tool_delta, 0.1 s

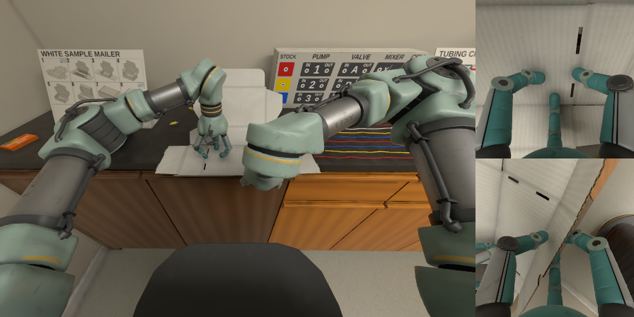R 64 343 293, 6 86 51, -10 52 -85, 22, tips 0 -20 146, 16 9 146, -17 10 147. L -77 365 423, -2 100 -1, -87 -2 -50, 42, tips 0 37 144, 21 -12 143, -22 -13 143. Base. Head 0 43. Camera 379, 0 68 73, 100 0 0

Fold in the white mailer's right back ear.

R500499501500500500518t500489500i511506500m491505500 L500497514502500500510t500499502i508495503m492496503
